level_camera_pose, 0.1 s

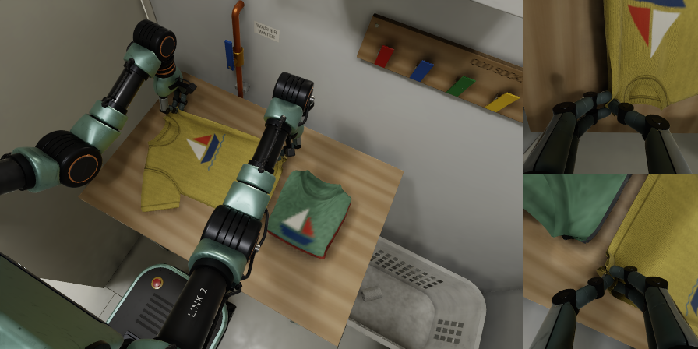R 65 755 396, -4 100 -8, -99 -5 -16, 0, tips 0 -5 142, 12 6 144, -12 8 145. L -234 757 542, -3 100 -6, -44 -7 -89, 0, tips 0 5 142, 12 -7 144, -12 -6 144. Base. Camera 1608, 2 91 40, 100 -2 0
R516689349496600492401495484000t500500500i500500500m500500500 L441689385497600494456493411000t500500500i500500500m500500500 B500500500

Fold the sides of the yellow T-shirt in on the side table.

R516689349495599491401494487001t500519488i500484492m500481491 L441690386497600494456493411000t500479487i500518491m500517491
